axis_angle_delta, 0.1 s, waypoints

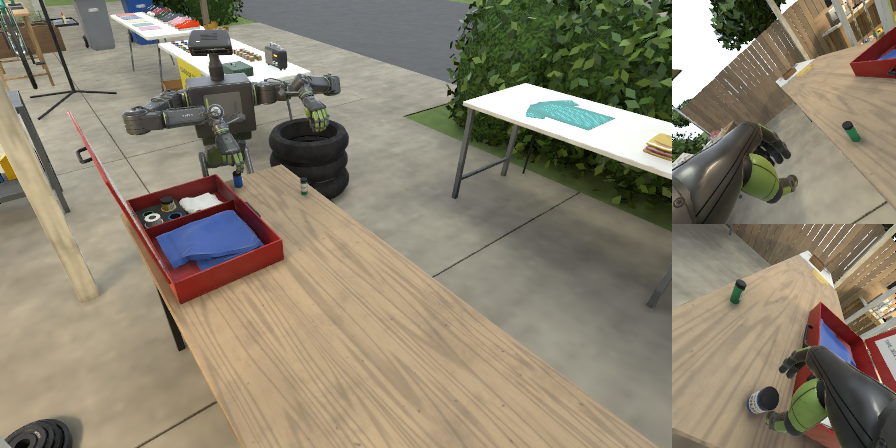R 445 -23 98, 1 0 -100, 98 22 1, 58, tips 15 10 125, 24 84 126, 6 83 125, -10 40 66, -21 39 59. L 431 335 205, 34 6 -94, -93 -17 -34, 24, tips 15 -27 125, 21 -66 125, 4 -66 125, -12 -67 122, -28 -68 110. Base. Camera 2009 -192 890, -76 30 -58, 36 93 0

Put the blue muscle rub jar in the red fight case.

right position: 0.0 0.0 -0.4; rotation: 0.46 0.38 -0.80 0.1; gripper: 5.9; thumb: 0.0 -0.1 0.0; index: 0.0 0.0 0.0; middle: 0.0 0.0 0.0; ring: 0.0 0.0 0.0; little: -0.1 0.0 -0.1
left position: 0.0 0.0 0.0; gripper: 2.4; thumb: 0.0 0.0 0.0; index: 0.0 0.0 -0.1; middle: 0.0 0.0 0.0; ring: 0.0 0.0 0.0; little: 0.0 0.0 0.0
base: 0.0 0.0 0.1
